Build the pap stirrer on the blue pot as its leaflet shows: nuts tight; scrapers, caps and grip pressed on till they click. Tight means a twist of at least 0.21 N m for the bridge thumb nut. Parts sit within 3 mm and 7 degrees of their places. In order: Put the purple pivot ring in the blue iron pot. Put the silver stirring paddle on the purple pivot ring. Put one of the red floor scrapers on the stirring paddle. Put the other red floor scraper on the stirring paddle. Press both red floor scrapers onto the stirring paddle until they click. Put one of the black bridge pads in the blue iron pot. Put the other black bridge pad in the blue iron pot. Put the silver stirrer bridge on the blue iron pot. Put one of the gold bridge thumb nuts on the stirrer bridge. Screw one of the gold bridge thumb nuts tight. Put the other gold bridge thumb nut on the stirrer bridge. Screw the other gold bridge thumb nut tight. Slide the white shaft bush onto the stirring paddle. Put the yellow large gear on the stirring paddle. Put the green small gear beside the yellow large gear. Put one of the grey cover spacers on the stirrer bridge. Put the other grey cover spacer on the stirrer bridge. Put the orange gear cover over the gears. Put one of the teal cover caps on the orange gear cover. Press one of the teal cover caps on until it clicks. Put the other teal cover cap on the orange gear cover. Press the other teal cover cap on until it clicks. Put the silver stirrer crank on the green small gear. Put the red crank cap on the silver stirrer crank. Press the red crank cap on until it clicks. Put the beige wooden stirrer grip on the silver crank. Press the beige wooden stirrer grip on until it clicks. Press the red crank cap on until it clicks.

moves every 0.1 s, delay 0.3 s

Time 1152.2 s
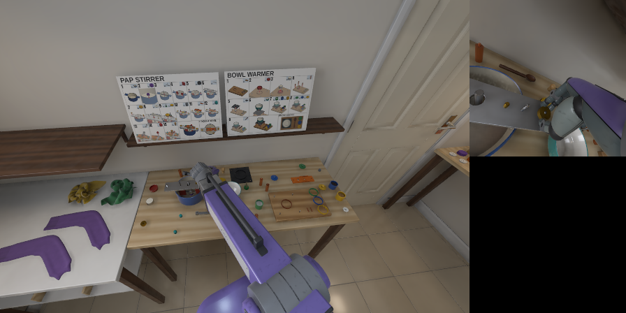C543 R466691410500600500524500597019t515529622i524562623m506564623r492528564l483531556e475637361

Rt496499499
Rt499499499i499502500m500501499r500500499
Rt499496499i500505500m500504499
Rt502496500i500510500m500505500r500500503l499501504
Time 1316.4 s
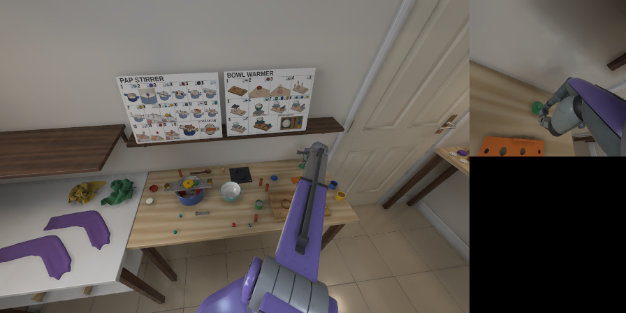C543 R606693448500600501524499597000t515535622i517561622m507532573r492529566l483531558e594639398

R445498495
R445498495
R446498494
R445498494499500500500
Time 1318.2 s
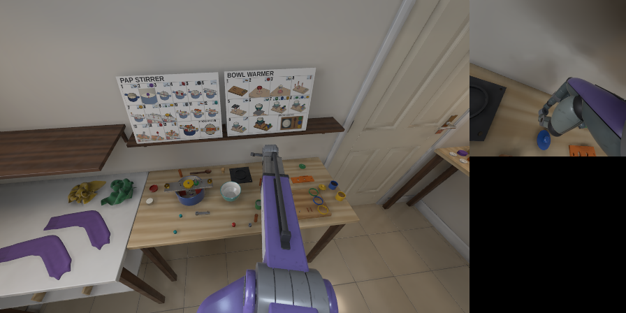C543 R547692442500600500524500597000t516536622i517561622m507532573r492529566l483531558e541637390

B496502500
B485506500
B470511500
B458516500
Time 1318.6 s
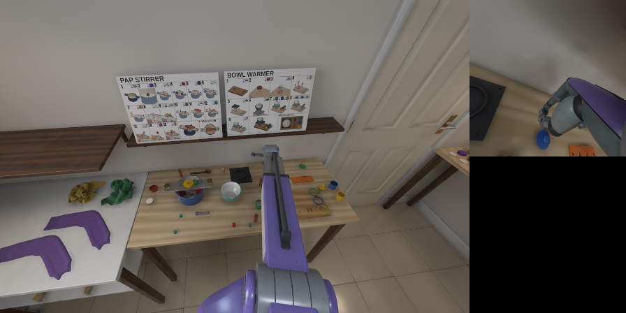C543 R547692442500600500524500597000t516536622i517561622m507532573r492529566l483531558e542637390

B454518500
B458516500
B469511500
B485506500
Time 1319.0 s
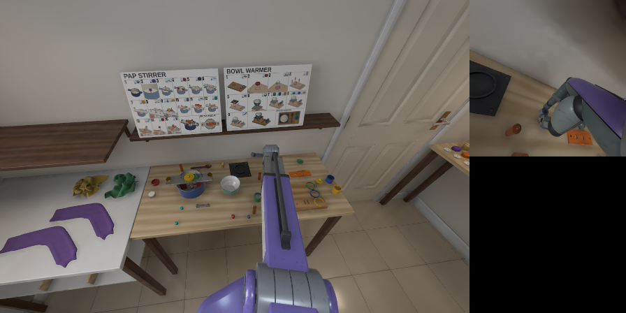C544 R548698440500600500525500597000t516536622i517561622m507532573r492529566l483531558e542643391

R500502503
hold
hold
hold
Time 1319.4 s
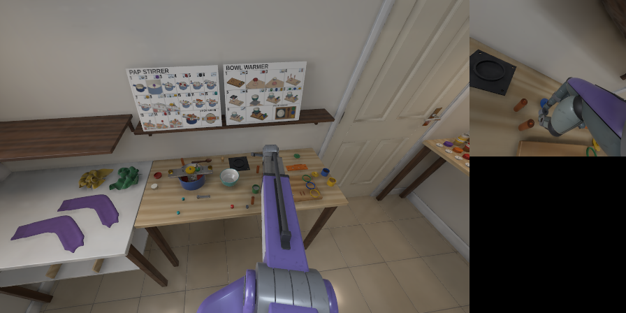C543 R548697443500600500524500597000t516536622i517561622m507532573r492529566l483531558e542643391

hold
hold
R488497499
R474494497
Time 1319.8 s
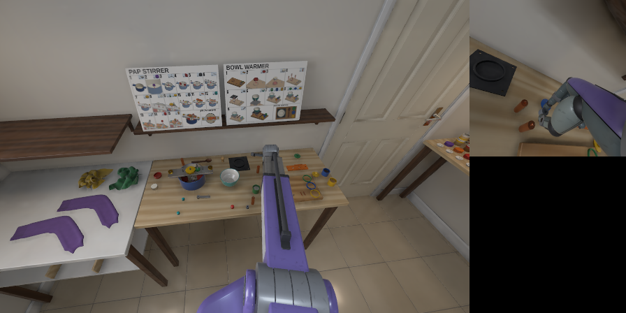C543 R547693440500600500524500597000t516536622i517561622m507532573r492529566l483531558e541639388

R459492496
R450490495
R445488495
R444487494
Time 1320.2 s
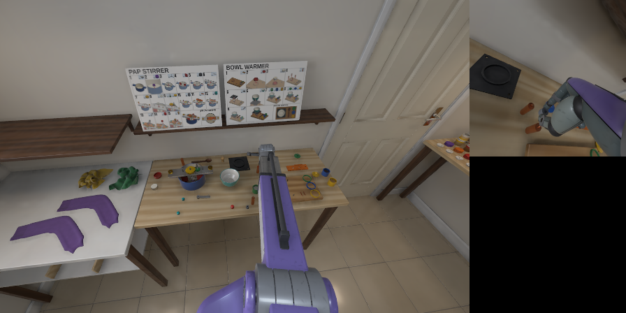C543 R540691439500600500524500597000t516536622i517561622m507532573r492529566l483531558e536638387

R443487494500500500500
R443488493
R443488493
R443487494
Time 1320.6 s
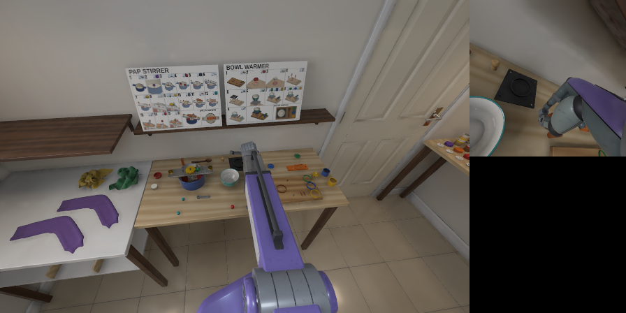C543 R517687437501600500524500597000t516536622i517561622m507532573r492529566l483531558e518634385

R445487495
R445488494
R444488494500500500500
R444487494
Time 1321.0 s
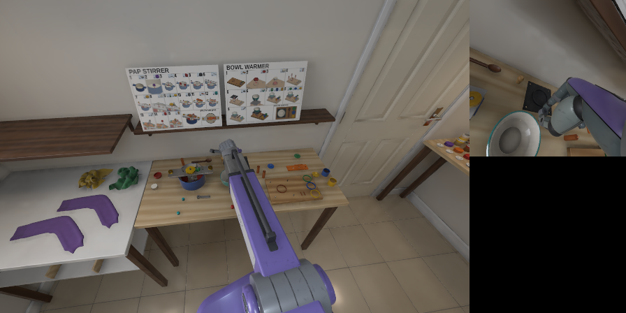C543 R492682435501600500524500597000t516536622i517561622m507532573r492529566l483531558e498630383

R445488494
R447490493
R458500495t500507498r500500498
R471511497
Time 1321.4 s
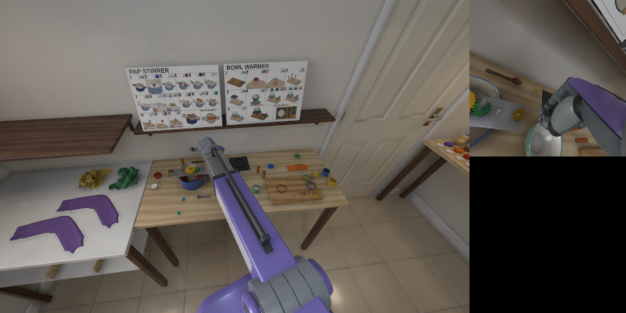C543 R469677432502600500524499597000t516536622i517561622m507532573r492529566l483531558e478626382

R486519499
R497519500
R501512500
hold
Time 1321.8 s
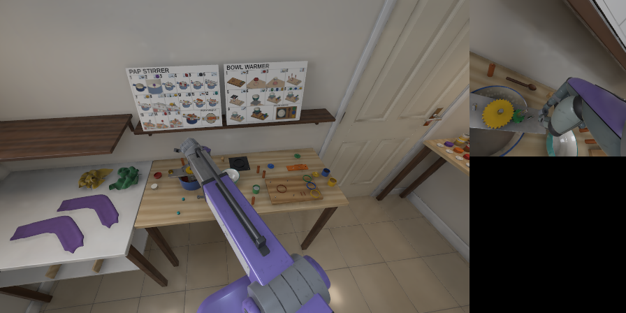C543 R452679431502600500524500597000t516535622i517561622m507532573r492529566l483531558e462626381

R501500499
hold
R501499499501500500500
R502499499502500500500
R502500498504499500500
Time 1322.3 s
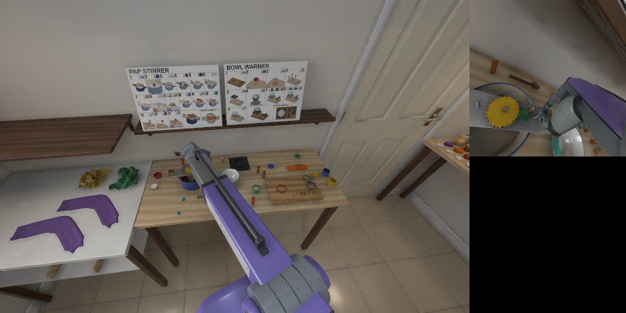C543 R452683431501600500524500597000t515535622i517560622m507532573r492529566l483531558e461631382

R501500498505499500500
R501500498505500500500
R501502500t501508497
R502504500
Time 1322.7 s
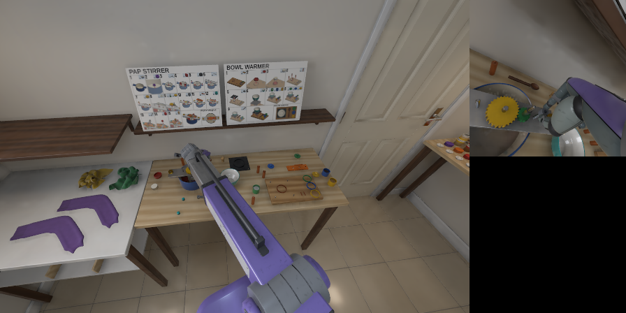C543 R452683431502600504523496597000t515535622i517560622m507532573r492529566l483531558e461631380

R502505500
R501504500
R501504500
R501504499
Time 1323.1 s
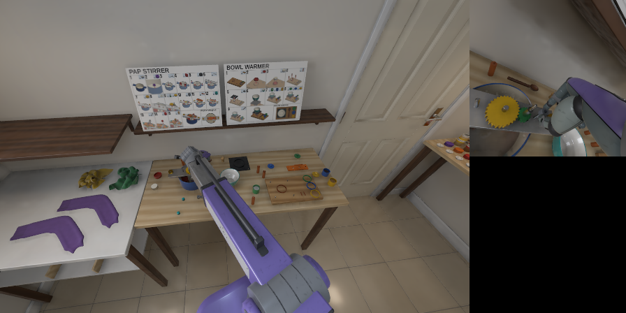C543 R452685431502600507524493597000t516535622i517561622m507532573r492529566l483531558e462634378

hold
R501500500
hold
hold
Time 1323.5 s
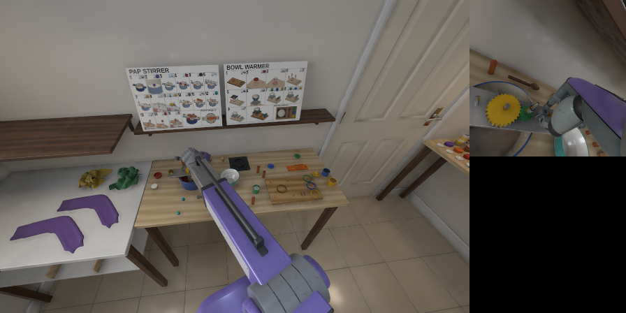C543 R452687431502600507524493597000t516535622i517561622m507532573r492529566l483531558e462635378

R501499499
hold
R501499499
hold
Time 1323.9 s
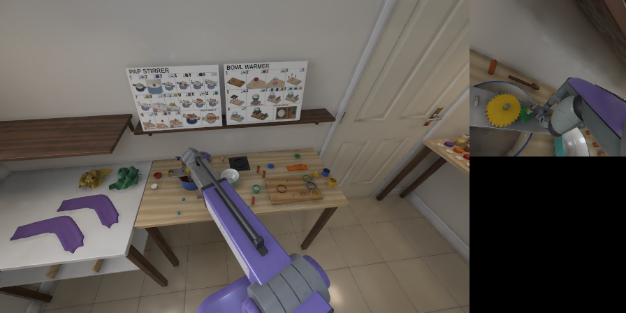C543 R452687431502600507524493597000t516535622i517561622m507532573r492529566l483531558e462636378

R501499499
hold
hold
R501504499
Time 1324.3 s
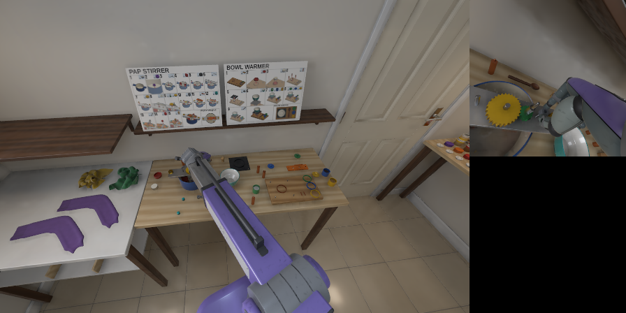C543 R452687431502600507524493597000t516535622i517561622m507532573r492529566l483531558e462636378

R501510499
R501513499
R501511498
R501506498
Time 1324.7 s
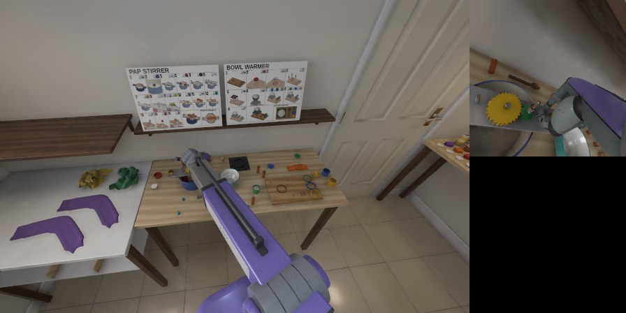C543 R452688431502600507524493597000t516536622i517561622m507532573r492529566l483531558e462636378

Rt502506498i500493498
hold
hold
Rt500503499i501496499r500500499
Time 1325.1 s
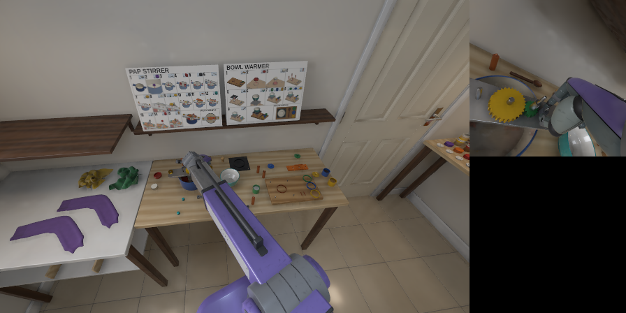C543 R453692430502600507524493597000t516537621i516562622m507532573r492529566l483531558e462640378

Rt499500500i501500500r500500501l500500501
Rt499499500i500501500r499500500l500500499
Rr500500499l501500500
Rt500499500i499500500r500500499l501500500
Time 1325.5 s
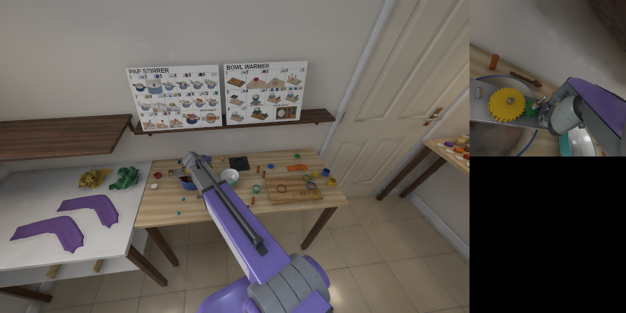C543 R452692430502600507524493597000t517536621i516562622m507532573r492529566l483531558e462640378

Rt500498500i500501500
Rt500494500i500504500m500500501r500500501l500500501
Rt500491500i500508500m500501503r500500503l500499505
Rt499492500m500500507l500501508
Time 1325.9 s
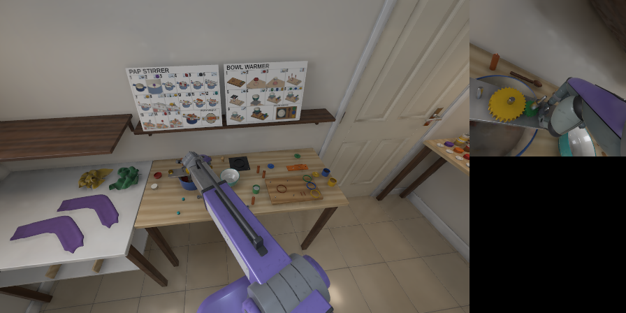C543 R452692430502600507524493597000t516535621i515564622m507532573r492529566l483531558e462640378

Ri499503500m500502509r499500503l500500506
Rt499497501m500502506r499501503
Rm499503506r499501503l500501502
R501493500m499501503r500501503l501501502
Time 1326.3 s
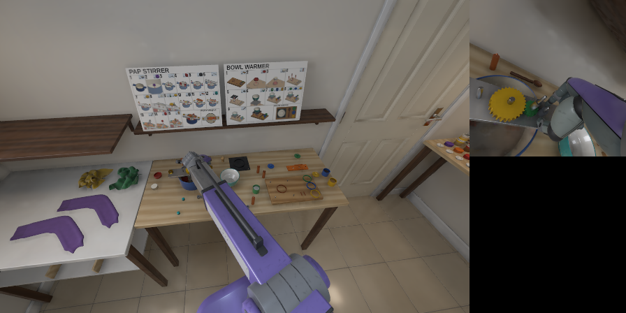C543 R452692430502600507524493597010t516527621i515571623m507533578r492529570l482530563e462640378

R501481500m500501503r500501503l501501502
R505475496500504500500m500501502r500501503l500501502
R513478490499510500500m500501502r500501503l500501502
R520486485499515500500l500501502
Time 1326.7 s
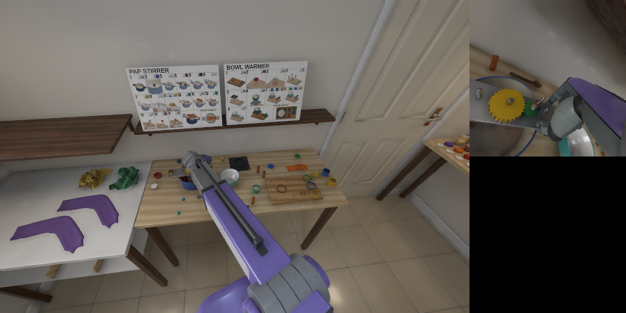C543 R452691430502600507524493597014t515524622i515571623m506535585r492530574l482531566e462639378

R525497482499518500500r500500502l500501503
R526504481499519500500
R527507480499520500500l500500502
R526507480499520500500
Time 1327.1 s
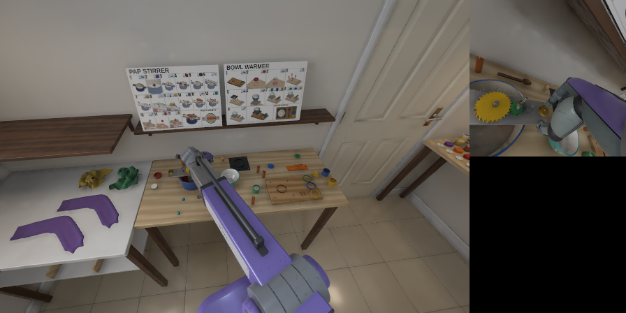C543 R458683426502600506538494592014t515524622i515571623m506536587r492531577l482532568e463632375

R526507480499520500500
R527506480499520500500
R527506480499520500500
R526506480499520500500
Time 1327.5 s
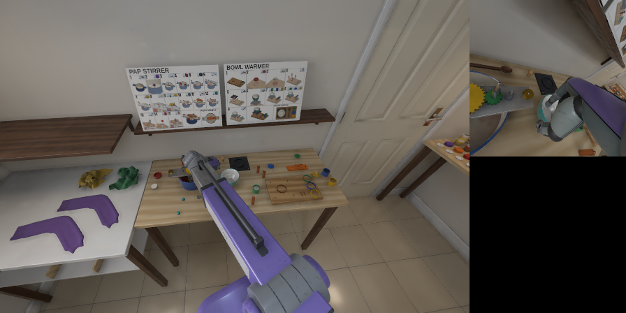C543 R469686418503600504563495578014t515524622i515571623m506536587r492531578l482532570e465634371

R526506480499520500500
R527507480499520501500
R527507480499520501500
R527507480499520500500
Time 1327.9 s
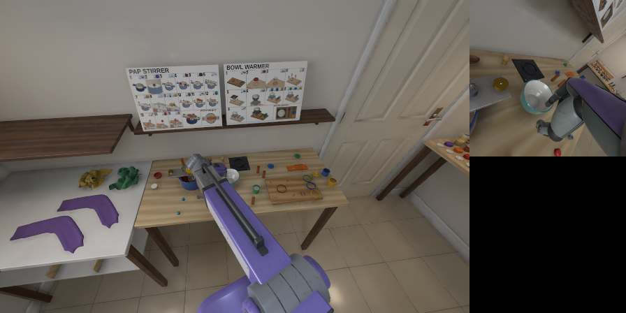C543 R479689409503600503582496557014t515524622i515571623m506536587r492531578l482532570e469636368

R527506481499520500500
R526506481499520501500
R527507481499520501500
R527507480500519500500
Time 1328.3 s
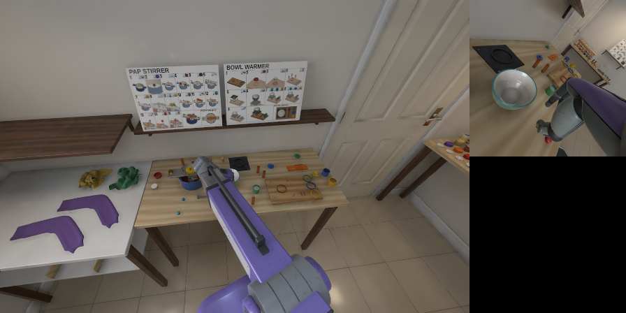C543 R490691401502600502595497531014t515524622i515571623m506536587r492531578l482532570e475638367

R527507480500520500500
R526506480499520501500
R526506481499519501500
R526505481500519500500
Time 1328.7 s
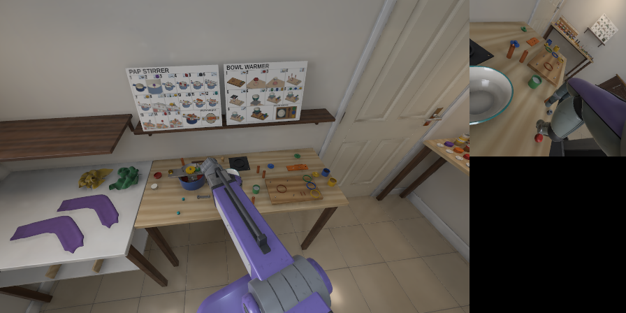C543 R501694393501600501600499503014t515524622i515571623m506536587r492531578l482532570e482639366

R525505481500519500500
R522505483499516501500
R517504487499512501500
R510502492500508500500
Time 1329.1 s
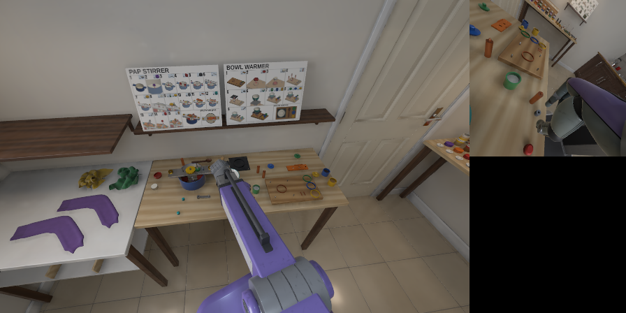C543 R511697385500600501597500475014t515524622i515571623m506536587r492531578l482532570e491641365

R504500497
hold
hold
hold
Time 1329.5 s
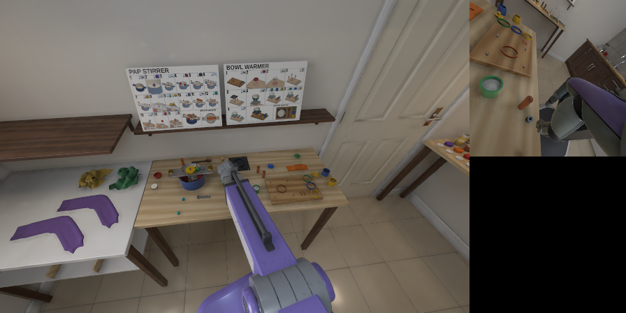C543 R517699380500600501592501460014t515524622i515571623m506536587r492531578l482532570e498642365

hold
R501500501
hold
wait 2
R500512500
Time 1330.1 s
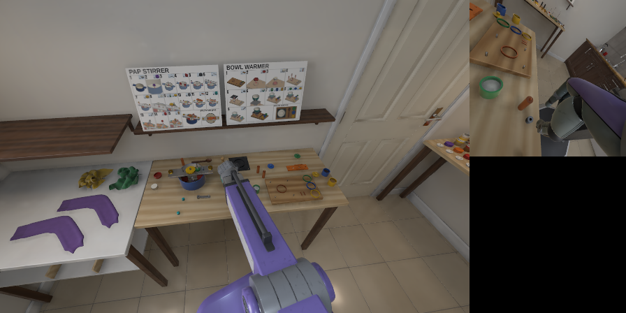C543 R517699381500600501592500460014t515524622i515571623m506536587r492531578l482532570e498643365

R499525500
R499534500499501500500
R499534500
R500528500
R500518500
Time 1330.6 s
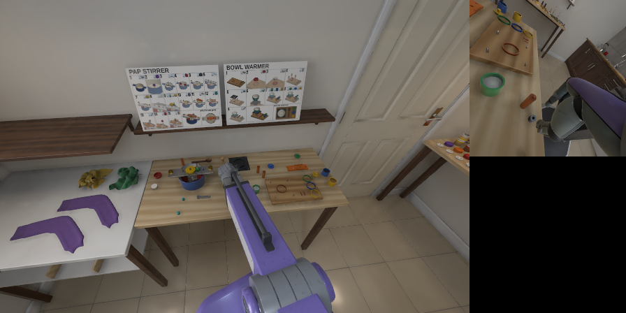C543 R517704381500600501592500460014t515524622i515571623m506536587r492531578l482532570e498647365

R500508500
R500502500
hold
hold
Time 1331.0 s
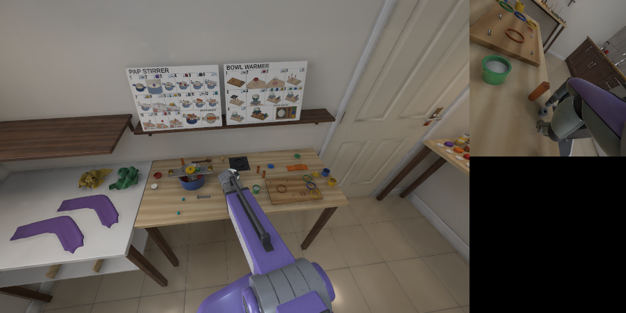C543 R517716381500600500591500459014t515524622i515571623m506536587r492531578l482532570e497657367

Rt500504500i500496500
Rt500505500i501495500
Rt500506500i501495500
Rt500506499i501495499
Rt500506499i500495499
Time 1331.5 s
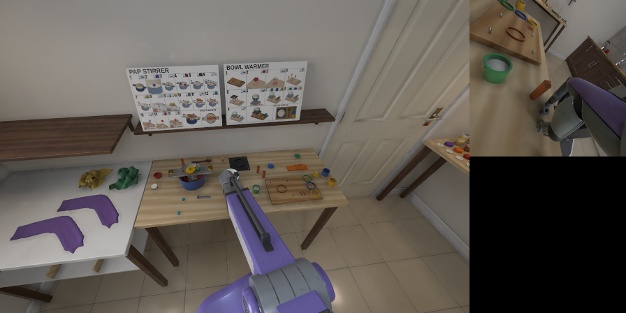C543 R516716381500600500591500459012t515525622i515569623m506536587r492531578l482532570e497657367

Rt500506500i500498500
Ri500502500
Rt500504500i500502500
Rt500506500i500498500
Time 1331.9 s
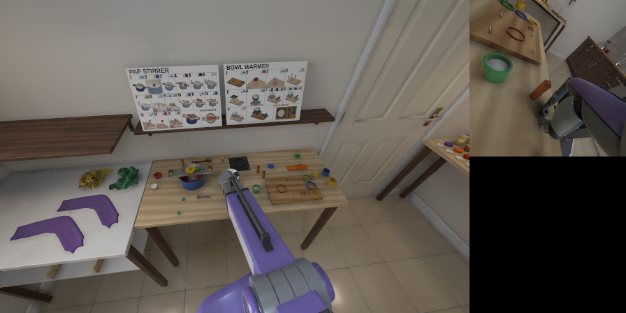C543 R516716381500600500591500459004t515531622i516562622m506536587r492531578l482532570e497657367

Rt500506499i500499500
Rt500506499i500501500
Rt500502499
Rt500505498i500495499m500500499r500500499l501500500
Rt501507497i501490498m500498496r500499496l501499497
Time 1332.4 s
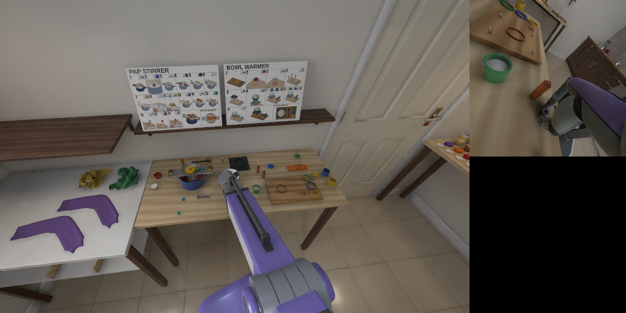C543 R516716381500600500591500459000t515534623i516563622m506536587r492531578l482532570e497657367

R501499500t501508497i501492498l502499496
R501496500i501494499m500498496r500499496
R501490500m500498496r500499496l502499496
R500483499m500498496r500499496l501499496
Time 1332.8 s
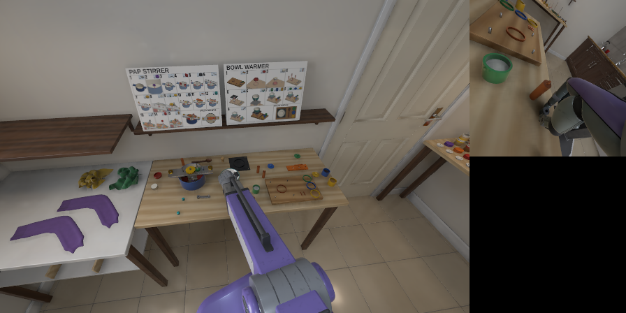C543 R516716381500600500591500459000t515536622i516563622m506536585r492531578l482532569e497657367

R500480499i501493499m501499496r500499496
R500480499m501499496r500499496l501500497
R501485500m500499496r500499496
R501493500
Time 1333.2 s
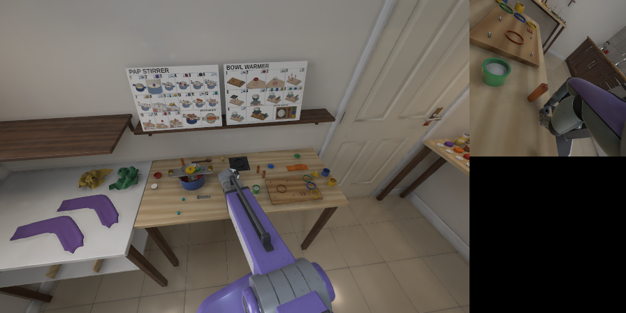C543 R516712381500600500591500460000t515537621i516563622m506533580r492530573l484530564e497654367

Rm500500497r500500496l500501499
hold
hold
R500488499
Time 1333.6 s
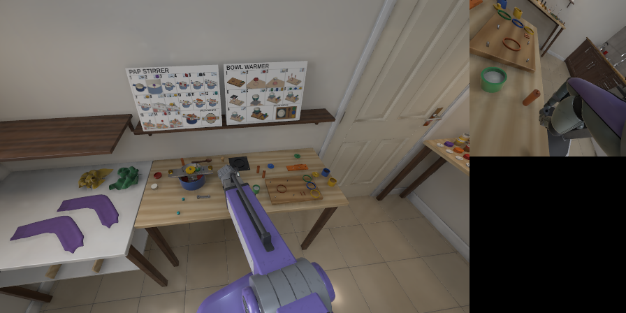C543 R516706381500600500591500459000t515537621i516562622m507532576r492529569l484530561e497649366

R499477500500499500500m500500499r500500497
R491473504500494500500
R482475509500488500500
R474482513500484500500
R470491515500482500500
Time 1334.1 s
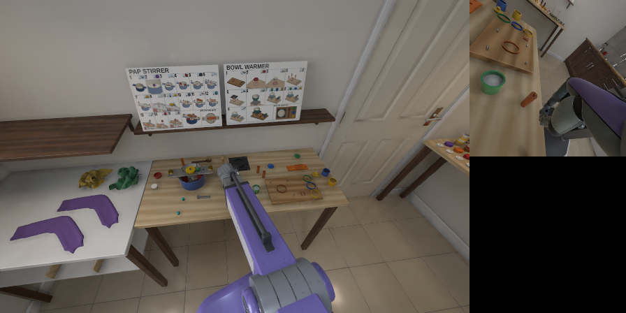C543 R516702381500600500592500460000t515537621i516562622m507532574r492529567l483531559e497645366

R468494516501481500500
R468494516501481500500
R469494515501482500500
R469495515500481500500
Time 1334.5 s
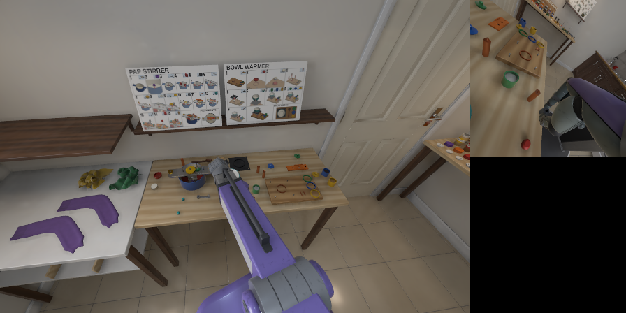C543 R506694386500600500598500480000t515537621i516562622m507532573r492529566l483531559e488639366

R470494515500481500500
R469493515501481500500
R469493515501481500500
R470495515501481500500
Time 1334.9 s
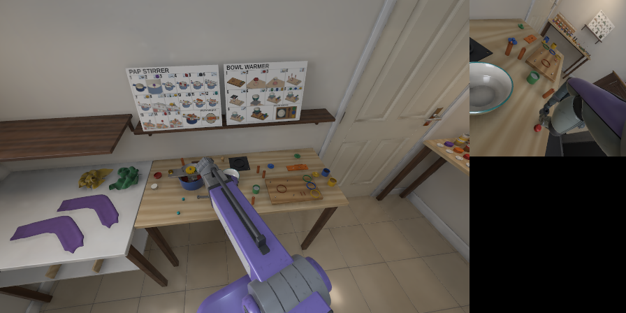C543 R493692392501600500600499507000t515537621i516562622m507532573r492529566l483531559e477638365

R469495515501481501500
R469495515501482501500
R469494515501481501500
R469494516501481500500
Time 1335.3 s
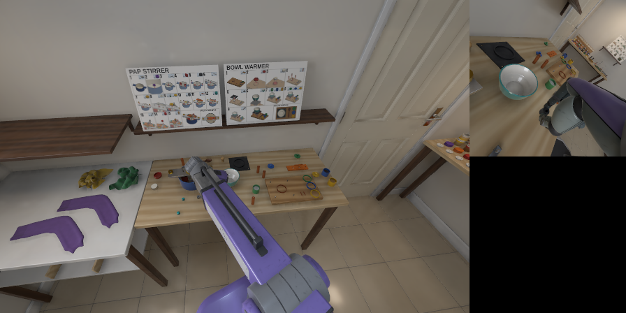C543 R480690399502600500594498534000t515537621i516562622m507532573r492529566l483531559e467636365

R469494515501481500500
R469494515501481501500
R471493514501482501500
R470493514501481501500
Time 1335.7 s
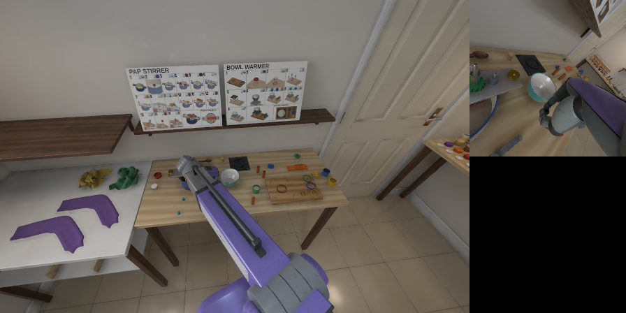C543 R466688405502600501581498558000t515537621i516562622m507532573r492529566l483531559e460635365

R470494515500481501500
R470494515500481501500
R470494515501481501500
R470495515501481501500
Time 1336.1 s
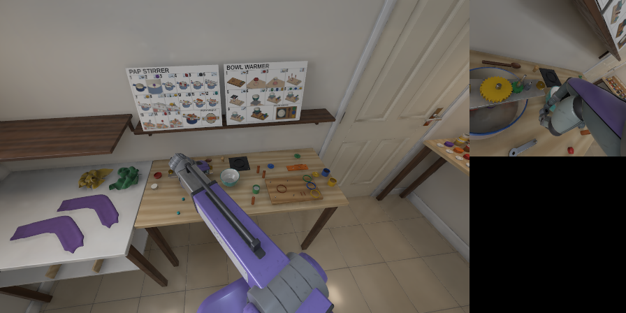C543 R453685412501600502562497578000t515537621i516562622m507532573r492529566l483531559e453633367

R470495515501482501500
R470495515501482501500
R470495515501482501500
R473496514501483501500
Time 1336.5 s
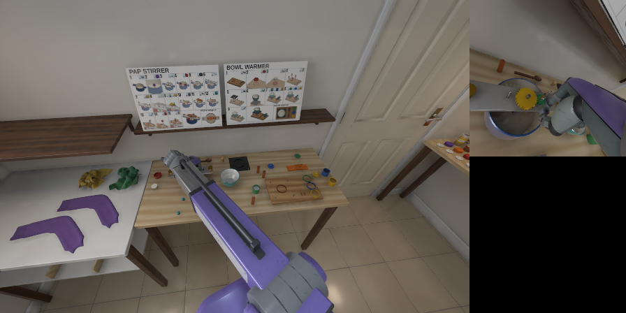C543 R440683418501600503538497592000t515537621i516562622m507532573r492529566l483531559e448631371

R481502510500487501500
R490507506500492501500
R497506503
R500502501
